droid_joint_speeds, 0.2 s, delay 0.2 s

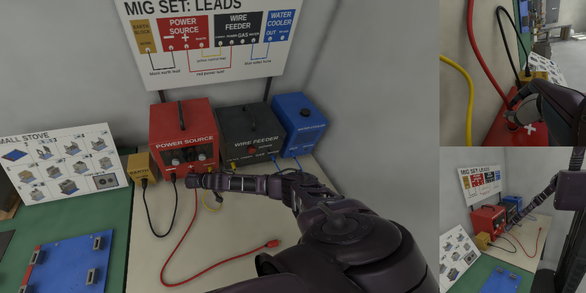R joints 31 35 -69 78 13 -15 -17, 524 -113 54, 63 -18 -75, 27 96 -1, 0, tips 13 31 104, 14 50 106, 6 37 56, -9 35 49, -18 34 45. Torso joints 891. Base. Head -27 50. Camera 120 -37 757, 57 -29 -77, -45 -89 0

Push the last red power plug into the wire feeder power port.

[-0.32, 0.30, 0.29, 0.90, -0.22, -0.53, 0.14, 0.74, 0.000, 0.000, 0.000, 0.000, 0.000, 0.000, 0.000, 0.000, 0.000, 0.000, -0.002, 0.011, 0.000, 0.000, 0.000, 0.000, 0.000, 0.000, 0.00, 0.00, 0.00]
